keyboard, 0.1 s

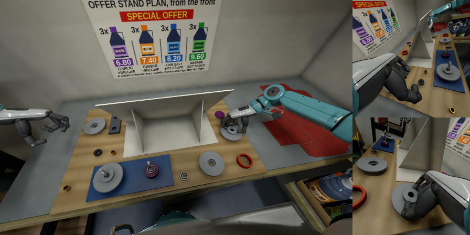R 257 492 343, -12 93 -36, -94 0 34, 25, tips 16 20 107, 16 74 108, 6 45 63. L -396 363 227, 35 88 -31, -65 0 -76, 26, tips 16 -18 107, 17 -76 107, 6 -44 74. Base. Camera 527, 0 75 66, 100 0 0

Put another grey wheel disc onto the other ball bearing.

R> r3 x15 L> x1
